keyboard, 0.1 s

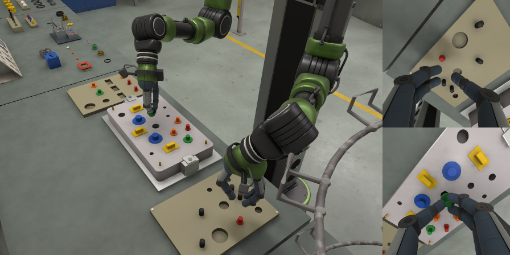R -124 559 778, 0 100 1, 9 -1 100, 2, tips 0 -10 146, 12 11 147, -12 9 147. L 115 583 455, 0 100 0, -96 0 27, 16, tips 0 17 146, 12 -16 147, -12 -16 147. Base. Camera 668, 0 64 77, 100 0 0

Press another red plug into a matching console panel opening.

R> s1 x2 index 0 -1 0 L> f1 s1
